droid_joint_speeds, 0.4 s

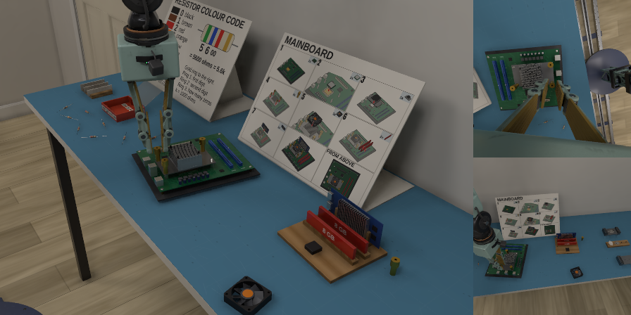R joints 25 44 134 3 3 87, 527 -231 92, 0 0 -100, -91 42 0, 22. Torso joints 232. Camera 75 -1125 632, 52 68 -51, 79 -61 0

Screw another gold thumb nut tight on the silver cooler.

[0.00, 0.00, -0.01, -0.08, 0.03, -1.24, 0.88, 0.000]
